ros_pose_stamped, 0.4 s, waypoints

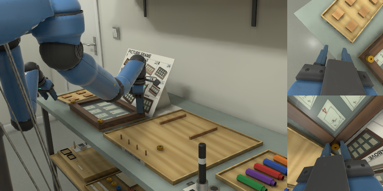R 611 100 903, 0 0 -100, 73 68 0, 33. L 393 576 915, 49 29 -82, 51 -86 0, 46. Base. Camera -360 -1065 1470, 62 72 -31, 75 -66 -5
right_pose: {position: {x: 0.6106, y: 0.1005, z: 0.9034}, orientation: {x: 0.400, y: 0.917, z: 0.000, w: 0.001}}
right_gripper: {position: 0.0335}
left_pose: {position: {x: 0.3932, y: 0.5758, z: 0.9155}, orientation: {x: -0.921, y: -0.251, z: -0.287, w: 0.080}}
left_gripper: {position: 0.0462}
base: {forward: 0.0000, left: 0.0000, turn_left: 0.000}

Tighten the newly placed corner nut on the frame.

right_pose: {position: {x: 0.6109, y: 0.1007, z: 0.9032}, orientation: {x: 0.065, y: 0.998, z: 0.000, w: 0.000}}
left_pose: {position: {x: 0.3932, y: 0.5757, z: 0.9155}, orientation: {x: -0.921, y: -0.251, z: -0.287, w: 0.080}}
base: {forward: 0.0000, left: 0.0001, turn_left: 0.000}
